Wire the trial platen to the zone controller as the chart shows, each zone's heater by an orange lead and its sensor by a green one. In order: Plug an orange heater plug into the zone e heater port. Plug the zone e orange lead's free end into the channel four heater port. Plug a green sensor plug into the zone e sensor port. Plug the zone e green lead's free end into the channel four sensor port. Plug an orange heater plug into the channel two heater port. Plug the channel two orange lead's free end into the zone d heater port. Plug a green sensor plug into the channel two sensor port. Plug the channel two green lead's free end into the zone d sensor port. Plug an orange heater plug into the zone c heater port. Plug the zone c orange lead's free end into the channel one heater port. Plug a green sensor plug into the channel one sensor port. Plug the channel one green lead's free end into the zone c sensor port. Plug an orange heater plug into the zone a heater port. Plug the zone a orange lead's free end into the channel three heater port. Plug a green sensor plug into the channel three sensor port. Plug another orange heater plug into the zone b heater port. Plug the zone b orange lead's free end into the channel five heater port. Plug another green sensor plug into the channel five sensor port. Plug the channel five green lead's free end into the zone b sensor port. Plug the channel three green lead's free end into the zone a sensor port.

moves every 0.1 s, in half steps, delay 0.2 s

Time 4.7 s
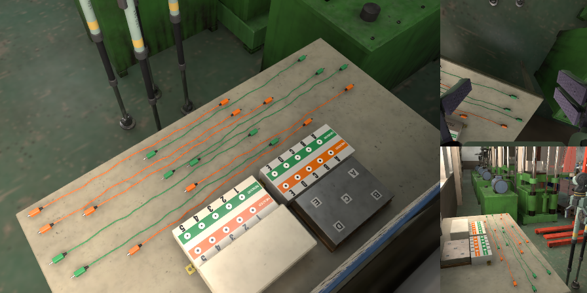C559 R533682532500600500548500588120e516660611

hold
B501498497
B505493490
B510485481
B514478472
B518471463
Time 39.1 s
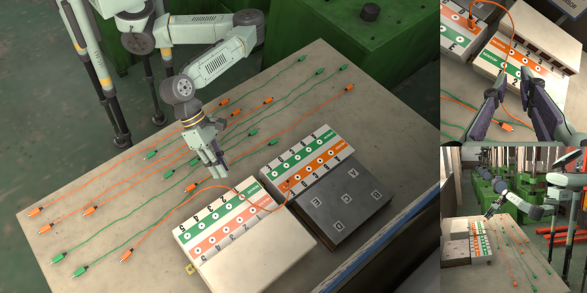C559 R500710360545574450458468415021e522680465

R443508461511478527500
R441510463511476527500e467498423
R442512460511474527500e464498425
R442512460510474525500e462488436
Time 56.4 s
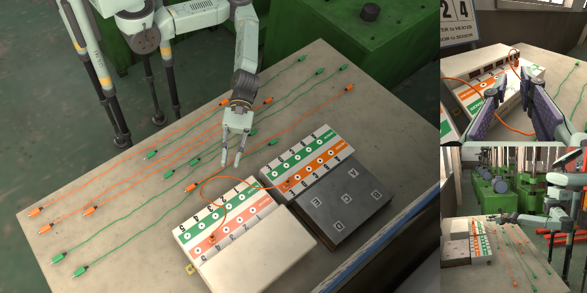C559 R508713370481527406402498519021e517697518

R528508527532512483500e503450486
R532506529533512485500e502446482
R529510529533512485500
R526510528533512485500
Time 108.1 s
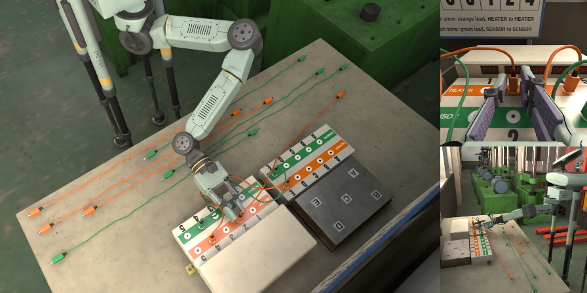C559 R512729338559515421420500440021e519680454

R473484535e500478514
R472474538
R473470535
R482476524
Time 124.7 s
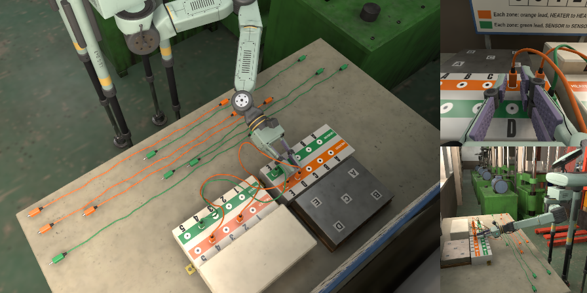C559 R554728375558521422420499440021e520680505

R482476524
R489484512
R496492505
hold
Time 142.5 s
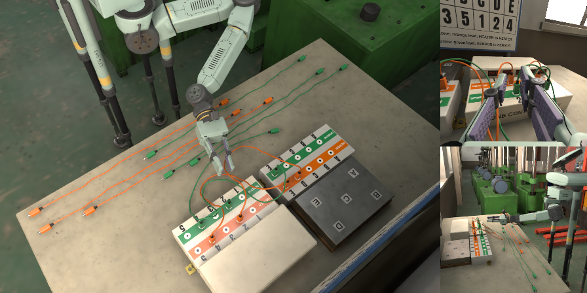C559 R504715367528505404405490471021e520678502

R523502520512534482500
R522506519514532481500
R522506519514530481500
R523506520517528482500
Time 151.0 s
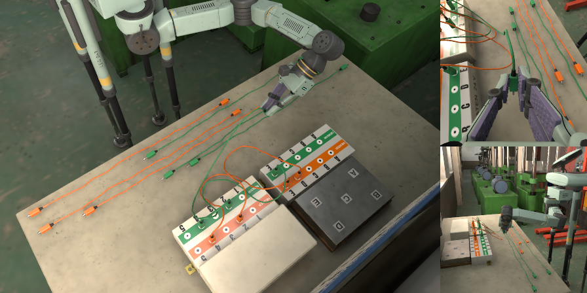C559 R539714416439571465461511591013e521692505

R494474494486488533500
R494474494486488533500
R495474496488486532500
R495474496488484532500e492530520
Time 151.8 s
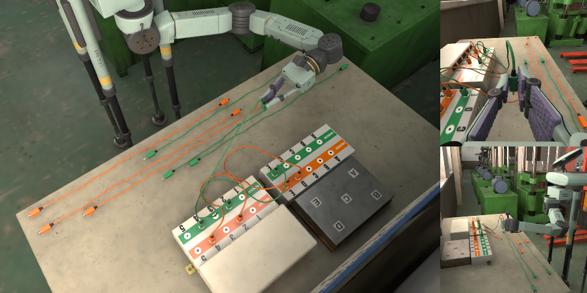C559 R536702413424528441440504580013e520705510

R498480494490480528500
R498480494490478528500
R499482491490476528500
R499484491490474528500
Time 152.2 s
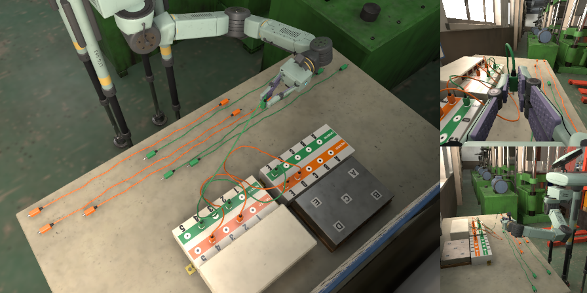C559 R535698412430508429429495570013e516715516

R499486491491472526500e467538541
R499486491492472524500
R500490490494470523500
R502492489495468521500
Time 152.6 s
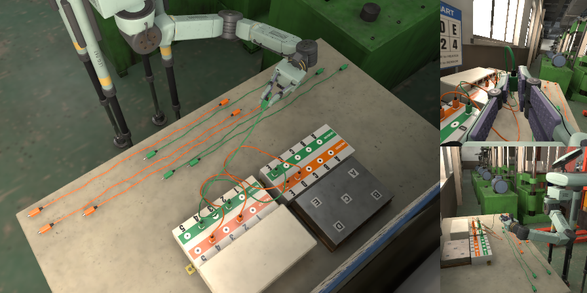C559 R535694410445490417418485556013e510724523

R504496488495468518500
R503498486497468517500
R504500485498466516500
R504504485499464513500
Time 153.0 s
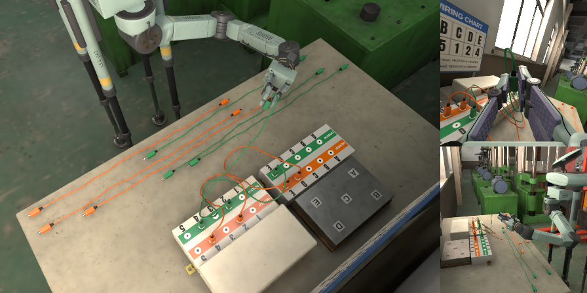C559 R535693407467480408411474537013e502730531

R506508484501464509500
R507512481504464507500
R507514481508464504500
R508518483511464502500
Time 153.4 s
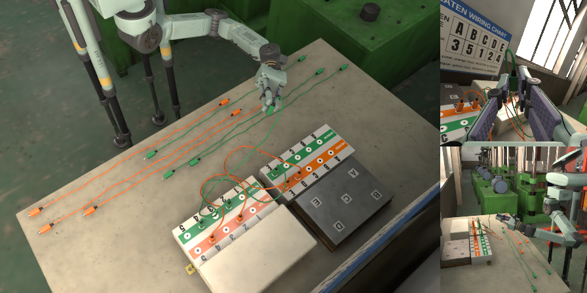C559 R537694404494479403407466513013e496733537

R508522480514464500500
R512526478515466497500
R510528476518468495500
R512532475522470493500
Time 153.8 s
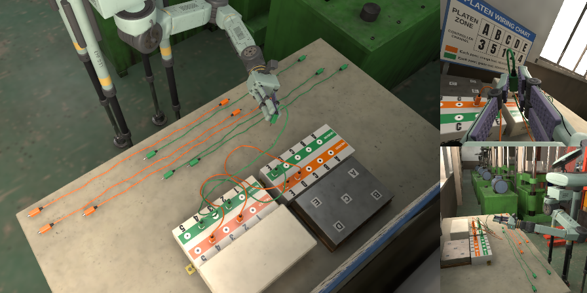C559 R538698399520487403407465486013e496720543

R512534475525472490500
R515536476527474489500e534370450
R515538476528476491500
R515544473529478490500
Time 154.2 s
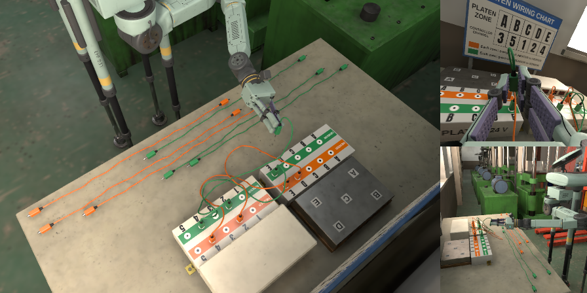C559 R541705394540500408411475462013e503694540

R519548470531480489500
R521552467531482489500e532436411
R520550465524486493500e533484427
R520548465517492496500e532508440
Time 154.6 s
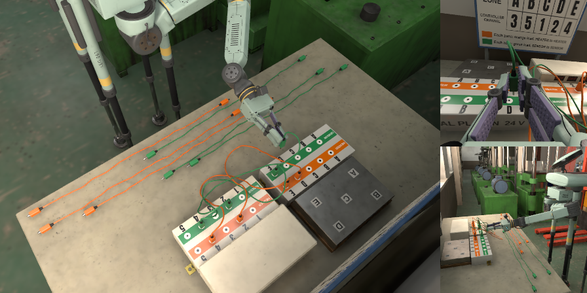C559 R545715388554514417417492445013e509672525

R515536473e523514458
R511520481e512512475
R506510491e507508488
R501502497500500500500e502502496
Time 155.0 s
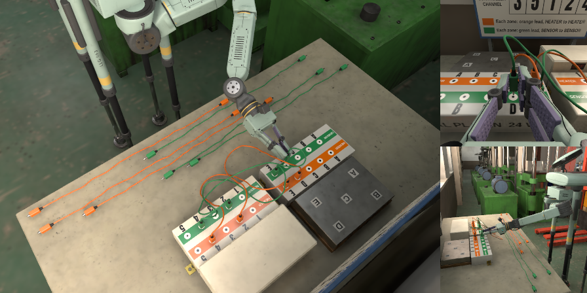C559 R548723382558521421420500440013e516671512

hold
hold
R503502498
R505506497
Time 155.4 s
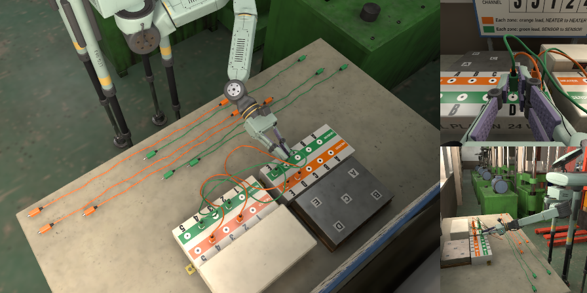C559 R549724381558521422420500440013e516672511

R503508498
R502508499
R500506500
R500508500
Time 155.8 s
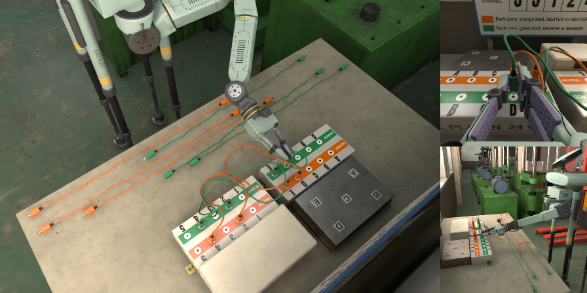C559 R549725381558521421420500440013e517673510

R502508499
R502506499
R500504500
hold
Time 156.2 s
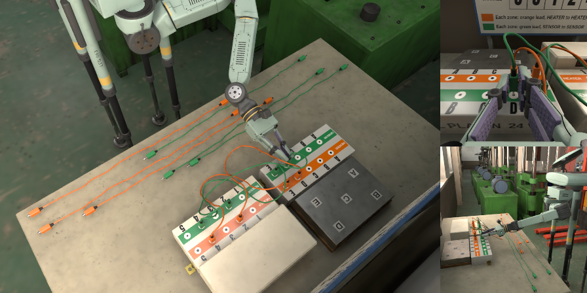C559 R550726380558520421420500440013e517675510

hold
R502506499
R502508499
R502510499
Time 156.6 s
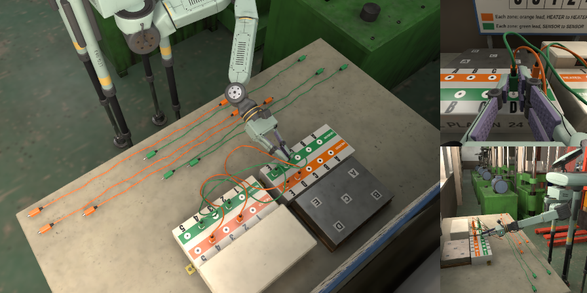C559 R549727381558521421420500440013e517675510

R502512499503500501500
R502512499
R503512501
R503514501
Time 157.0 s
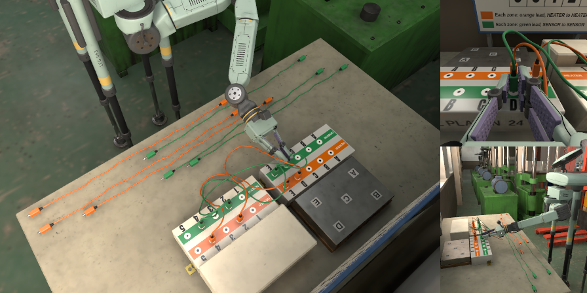C559 R549728381558521421420500440013e518676510

R503518501502498503500
R503520501
R504520499504500502500
hold
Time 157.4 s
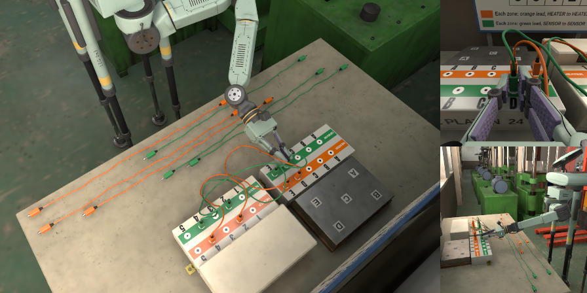C559 R549730381559521422420500440013e518677510

hold
R503510501501500502500
R503504501500500500500
R503498501
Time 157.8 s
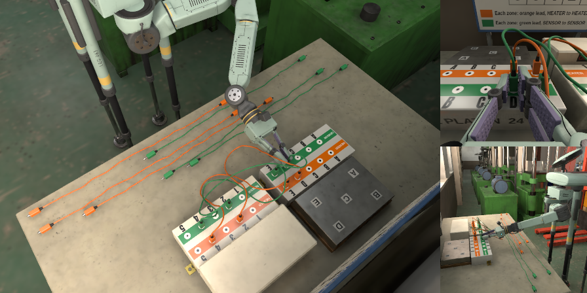C559 R549730381558521421420500441013e518678510

R503492501
R501492502500498500500
R501492502
hold
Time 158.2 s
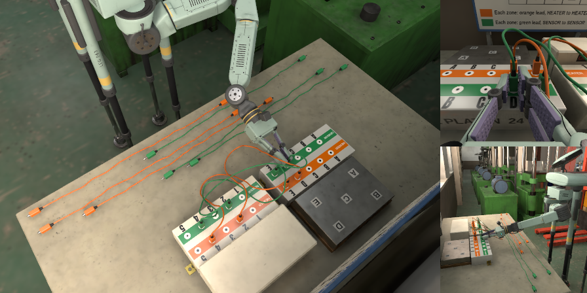C559 R550730381558522421419500441013e518677510

hold
R501494502499500498514
R501494502499500498508
R501496502
hold
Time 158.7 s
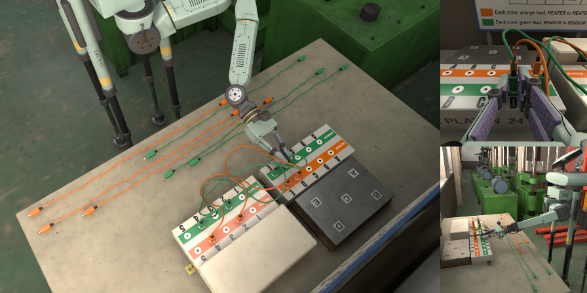C559 R550729381558521421420500440015e518677510

hold
hold
hold
hold
hold
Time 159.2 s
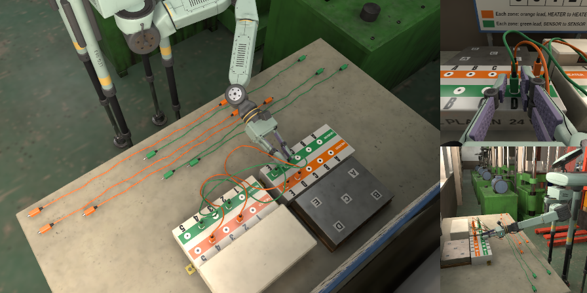C559 R550729381558521422420500440021e518677510

R496498505
R490496514
R479490526
R473482535
R472474538
R476472536
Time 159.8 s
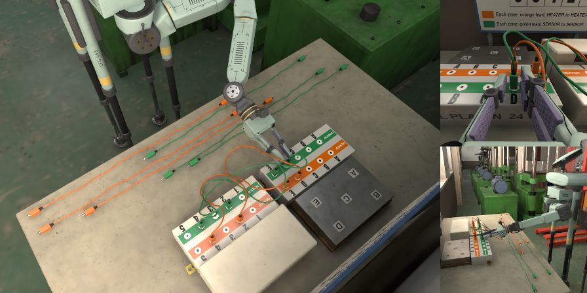C559 R547728384558521422420500440021e516676513

R482476524
R490484514
R494492506
hold
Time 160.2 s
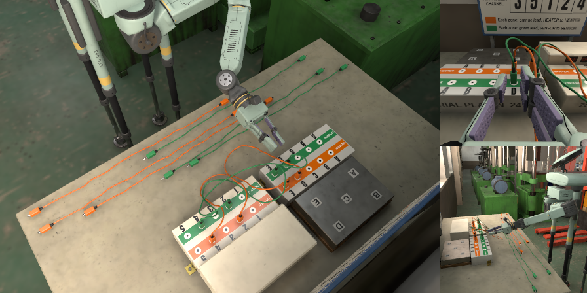C559 R542723391558521422420500440021e512670520

hold
hold
R496494505499502498500
R493488512499504498500
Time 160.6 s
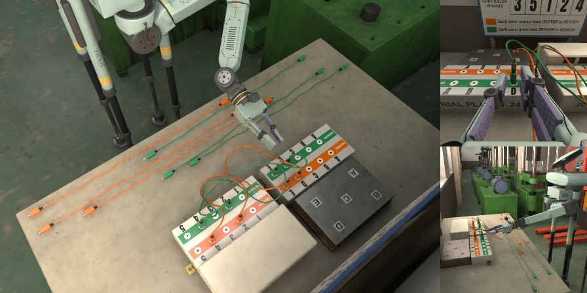C559 R541722392558521422420500440021e511669521

R493484514494512499500
R492482517492522498500
R493482519489530498500
R493484522486534497500
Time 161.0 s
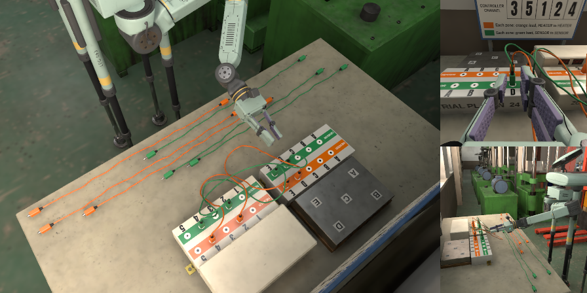C559 R540719394554518418416499445021e509670525

R495486521487536495500
R497488521488538493500
R499490520488538493500
R499492520491536494500
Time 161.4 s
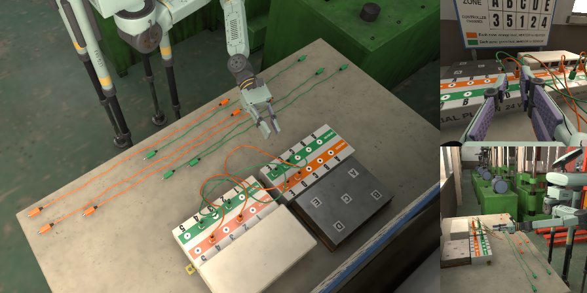C559 R539716398532509406406498467021e502687541

R497492521493538493500
R497490521493538493500
R497492524494538492500
R497494524497538492500
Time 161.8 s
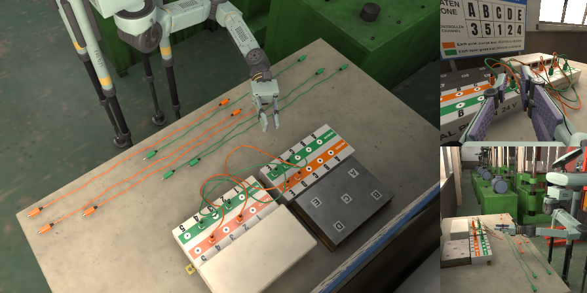C559 R538714402506503400400501494021e495717545

R496494527500538490500
R498496526502538489500
R499498527507536488500e535478477
R499498527511534488500e537462480
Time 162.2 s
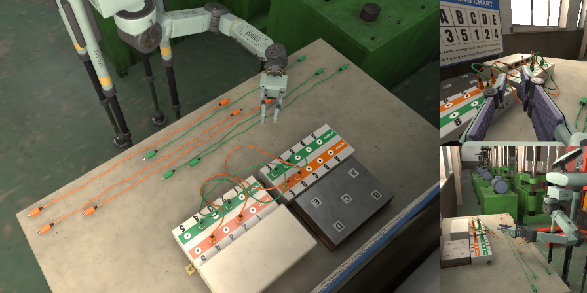C559 R538712408480502402402508520021e495729539

R500498529514534485500e539452479
R500500529516532484500
R502502528520528484500
R503500529523526484500
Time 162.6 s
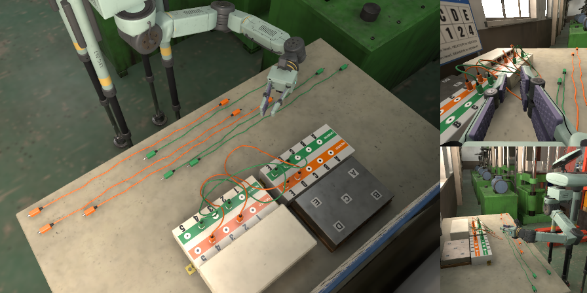C559 R538712415457513411412514545021e503723535

R503502529525524483500
R503506529527522482500
R503506529528520481500
R505506528529518478500
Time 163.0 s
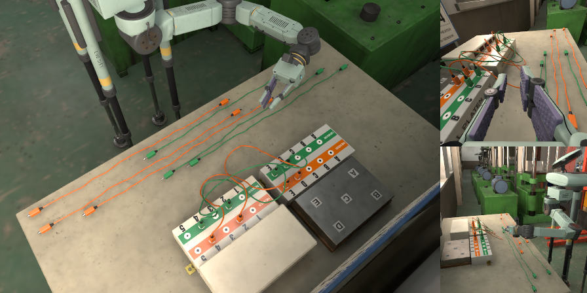C559 R538713421444532424423515562021e509711531

R505508528529516478500
R502510528529514478500e506436491
R503510529529510478500
R505510528530510477500
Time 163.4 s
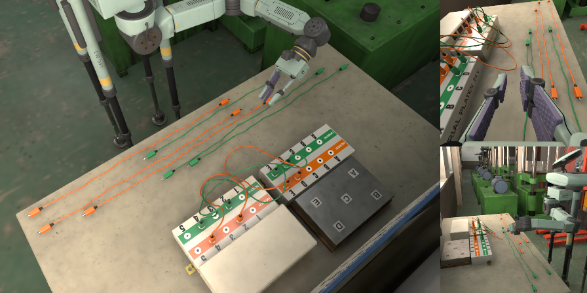C559 R539715427442555440434512574021e512699528

R503510527529508475500
R503510527528508474500
R505512528526506475500
R505514525528504474500
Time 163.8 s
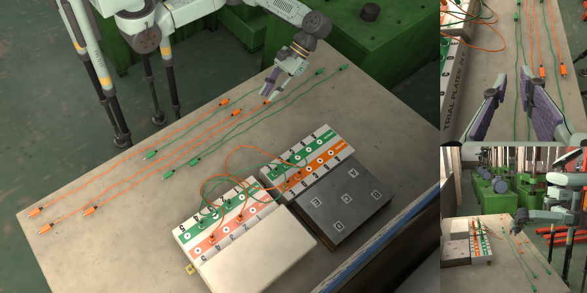C559 R540717433451576457441506580021e512686527

R504514524527502472500
R502514525525502473500e482448502
R503514527526502470500
R504514524525500469500
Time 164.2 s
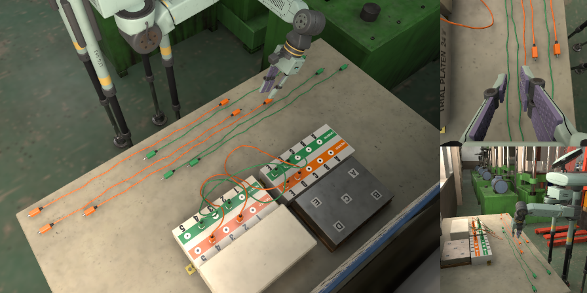C559 R541720439466591475444501583021e510677527

R503514522523498470500
R504516524521498471500e487478506
R504520524522498468500e493494507
R505524521520496469500e498508508
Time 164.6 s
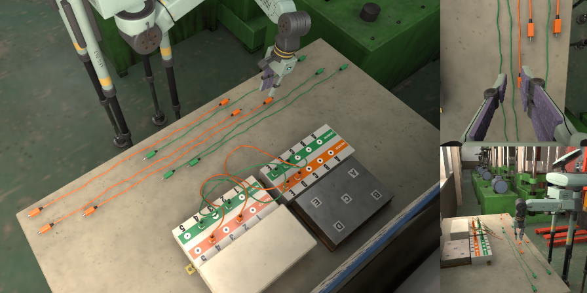C559 R542723444487599492443499582021e506667527

R505528521518496473500e503516508
R503530519514496478500e500512507
R502528513508498487500
R501522504
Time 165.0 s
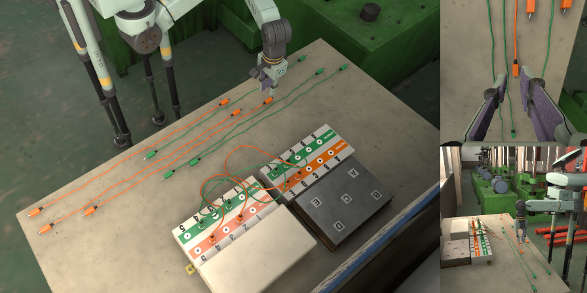C559 R543728449508600506441500581021e505667529

R501512502
hold
hold
hold
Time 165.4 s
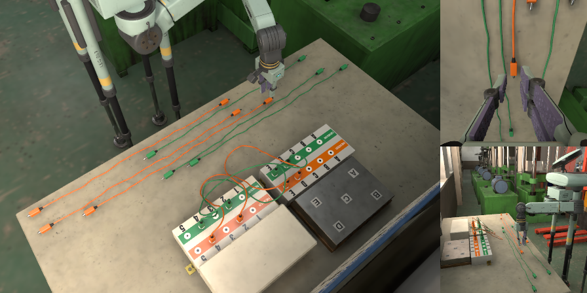C559 R543732450511599508441500581021e505669530

R500506500
R500514500
R500528500
R500538500500498500500
R500546500
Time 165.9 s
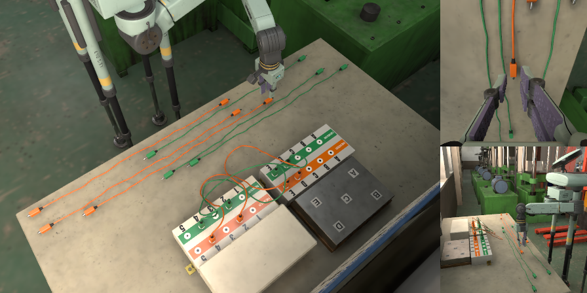C559 R543734450511599508441500581021e505669530

R499546503
R499534503
R500520500
R500510500
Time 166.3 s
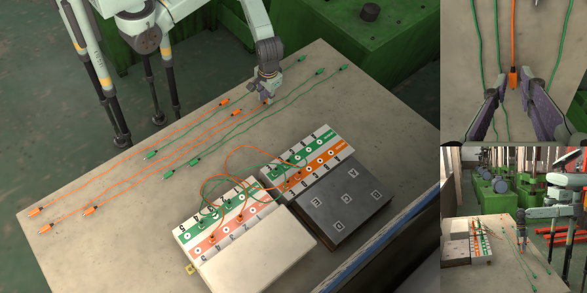C559 R543744450511599508440500580021e507673530

hold
R500500500
hold
R500498500499500498479
hold
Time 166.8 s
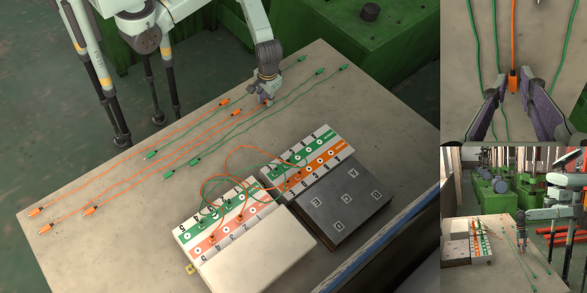C559 R543745450511599508440500580021e507675530

R500500500
hold
hold
hold
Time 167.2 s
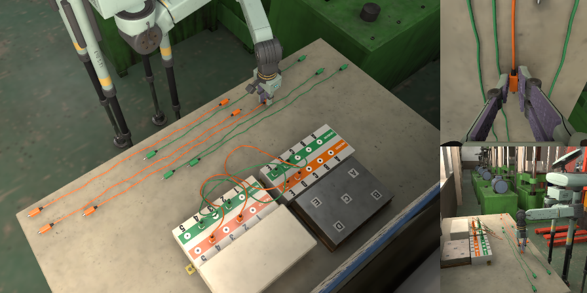C559 R543745450512599508440501580014e507675530

hold
hold
hold
R500500500500500500515
R500500500500500500505
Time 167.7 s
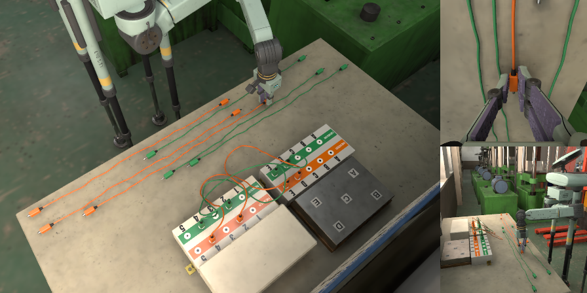C559 R543745450512599508440501580013e507675530

hold
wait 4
R499502498
hold
hold
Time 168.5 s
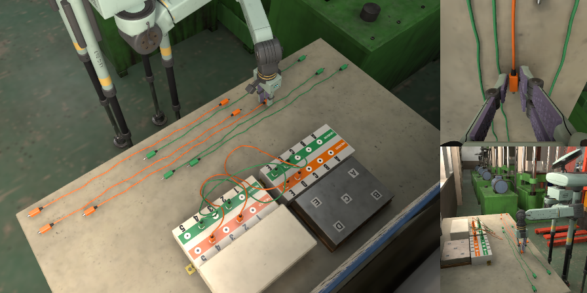C559 R543745450512599508440501580018e507675530

hold
R500500500500500500482
hold
hold
hold
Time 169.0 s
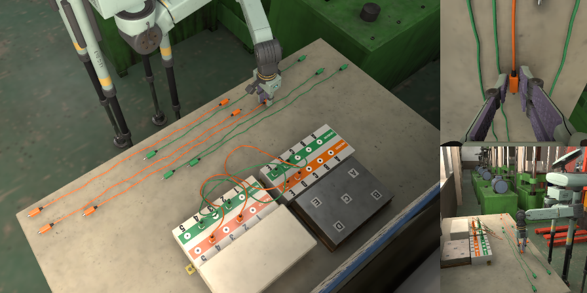C559 R543745450512599508440501580017e507675530

hold
hold
hold
hold
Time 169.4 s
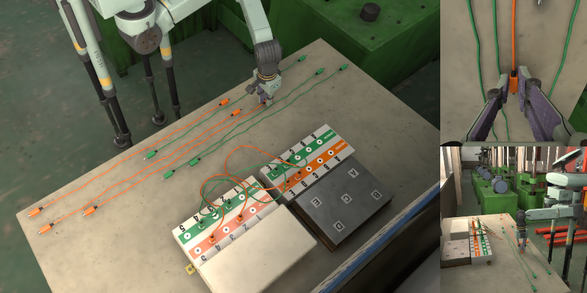C559 R543745450512599508440501580013e507675530

R500490500501500502500
R501478497499500503500
R500466493495500511500
R499462491492500520500
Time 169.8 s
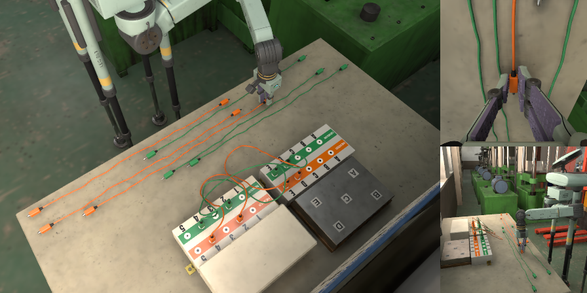C559 R543744450511599508440500580013e507674530

R499460488487498528500
R500464486484498533500
R500468483482498534500
R501468480482498534500
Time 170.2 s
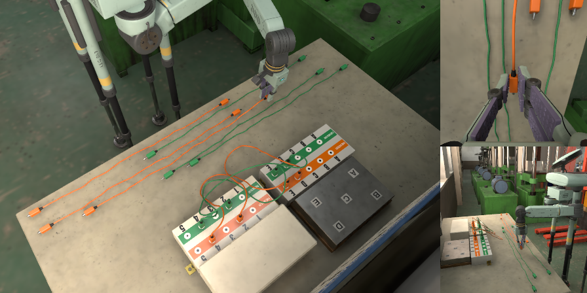C559 R543736448495600501440497580013e507675530

R501470480484496533500
R502472482484494533500
R500476483484492533500
R500478483481492532500
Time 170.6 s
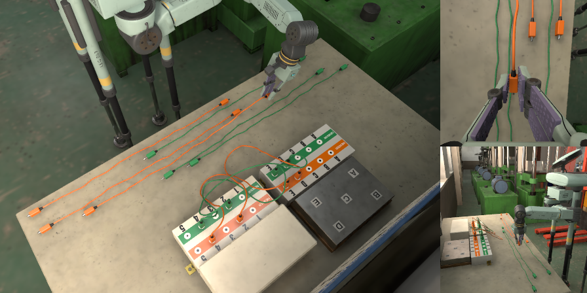C559 R543729444471595487439492579013e510680527

R499478481481492532500
R501478480481490532500
R501478480482490531500
R503478479482488531500
